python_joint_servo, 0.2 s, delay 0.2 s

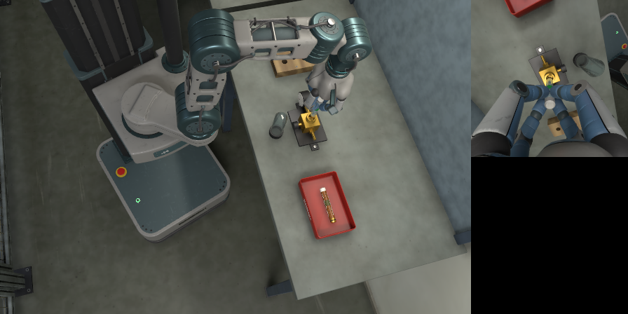R joints -35 -29 1 101 -1 78 -119, 340 390 155, 0 0 -100, -100 -7 0, 11, tips 0 -14 157, 14 0 157, 0 16 157, -15 0 156. Torso joints 519. Base. Camera 621 -126 1079, -27 24 -93, 55 84 5
arm.servo_j([-0.610, -0.503, 0.016, 1.768, -0.010, 1.357, -2.084])
arm.gripper.move(0.011)
arm.move_thumb(0.000, -0.014, 0.157)
arm.move_index(0.014, 0.000, 0.157)
arm.move_middle(0.000, 0.016, 0.157)
arm.move_ring(-0.015, 0.000, 0.156)
torso.move(0.519)
base.move(0.000, 0.000, 0.000)

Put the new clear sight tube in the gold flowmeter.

arm.servo_j([-0.606, -0.508, 0.017, 1.790, -0.008, 1.333, -2.086])
arm.gripper.move(0.000)
arm.move_thumb(0.000, -0.007, 0.154)
arm.move_index(0.003, 0.000, 0.151)
arm.move_middle(0.000, 0.006, 0.151)
arm.move_ring(-0.005, 0.000, 0.151)
